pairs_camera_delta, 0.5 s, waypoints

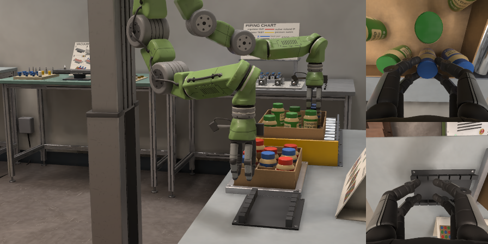R 159 134 1486, 2 98 18, 26 -18 95, 24, tips 19 -20 146, 18 20 146, -18 20 146, -18 -20 147. L 523 -54 2251, 2 98 19, 27 -18 95, 27, tips 19 22 146, 18 -20 147, -18 -21 147, -18 21 148. Base. Camera 474, -1 -98 -19

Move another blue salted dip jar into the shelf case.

R: position x=+0 y=+0 z=+0 grip=+1 thumb thumb_x=+0 thumb_y=+0 thumb_z=+0 index index_x=+0 index_y=+0 index_z=+0 middle middle_x=+0 middle_y=+0 middle_z=+0 ring ring_x=+0 ring_y=+0 ring_z=-1 | L: position x=-2 y=-67 z=-13 rotation rx=+0.1 ry=+0.0 rz=+0.0 grip=-20 thumb thumb_x=+0 thumb_y=-24 thumb_z=-10 index index_x=+0 index_y=+32 index_z=-17 middle middle_x=+0 middle_y=+33 middle_z=-16 ring ring_x=+0 ring_y=-33 ring_z=-17 | base forward=+0 left=+0 turn_left=+0.0
